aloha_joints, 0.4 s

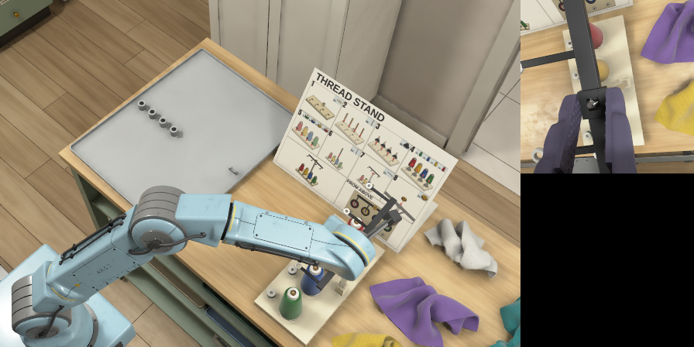R joints 37 39 -23 66 28 78 90, 569 -436 293, 57 8 -82, 1 -100 -9, 21. Torso joints 530. Base. Camera -21 -639 1464, 42 34 -84, 66 -75 2
[0.639, 0.686, -0.402, 1.152, 0.485, 1.363, 1.565, 0.29, 0.530, 0.000, 0.000, 0.000]

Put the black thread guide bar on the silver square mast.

[0.628, 0.679, -0.402, 1.171, 0.493, 1.343, 1.569, 0.00, 0.530, 0.000, 0.000, 0.000]
